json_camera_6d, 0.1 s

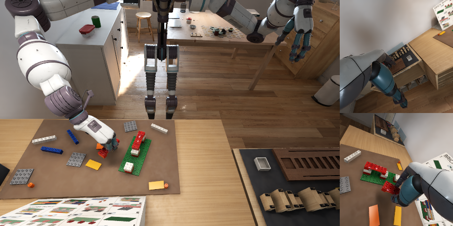R -265 141 709, -7 66 75, 86 41 -29, 14, tips 22 35 153, 23 82 155, 9 55 82. L 531 -292 756, -6 66 75, -6 -75 66, 119, tips 21 13 152, 30 -130 154, 6 -130 154. Base. Camera 748, 6 -67 -74
{"right": {"position": [-0.265, 0.141, 0.709], "rotation": [0.500, -0.626, 0.598, 0.863, 0.414, -0.289], "gripper": 0.014, "thumb": [0.022, 0.035, 0.153], "index": [0.023, 0.082, 0.155], "middle": [0.009, 0.055, 0.082]}, "left": {"position": [0.531, -0.292, 0.756], "rotation": [-0.996, 0.006, -0.085, -0.060, -0.748, 0.661], "gripper": 0.119, "thumb": [0.021, 0.013, 0.152], "index": [0.030, -0.130, 0.154], "middle": [0.006, -0.130, 0.154]}, "base": [0.000, 0.000, 0.000]}

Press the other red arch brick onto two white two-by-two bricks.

{"right": {"position": [-0.215, 0.154, 0.692], "rotation": [0.359, -0.684, 0.635, 0.931, 0.306, -0.198], "gripper": 0.000, "thumb": [0.022, 0.042, 0.152], "index": [0.024, 0.075, 0.153], "middle": [0.009, 0.055, 0.082]}, "left": {"position": [0.531, -0.292, 0.756], "rotation": [-0.996, 0.005, -0.086, -0.061, -0.746, 0.663], "gripper": 0.119, "thumb": [0.021, 0.013, 0.152], "index": [0.030, -0.130, 0.154], "middle": [0.006, -0.130, 0.154]}, "base": [0.000, 0.000, 0.000]}
